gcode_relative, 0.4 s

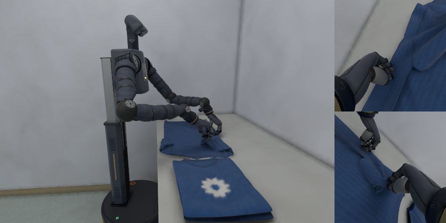R 504 -220 67, 18 7 -98, 92 34 20, 0, tips 15 41 125, 21 54 127, 5 53 126, -13 47 122, -28 49 109. L 581 -26 19, -13 6 -99, -89 44 14, 2, tips 16 -41 122, 21 -57 124, 4 -59 124, -13 -56 122, -28 -58 109. Base. Camera 378 -1178 447, -9 97 -23, 100 9 -2

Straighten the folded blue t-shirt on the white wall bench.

T1 G91 G1 X-2.8 Y-1.4 Z0.8 A-0.1 B-0.4 C0.2 S0.0
T2 G91 G1 X0.0 Y0.0 Z0.0 A0.0 B0.0 C0.0 S8.0
T2 M100 (thumb) 0.4 3.0 1.0
T2 M100 (index) 0.0 -0.9 0.4
T2 M100 (middle) 0.1 -0.8 1.1
T2 M100 (ring) 0.0 1.1 0.0
T2 M100 (little) -0.1 0.9 0.0
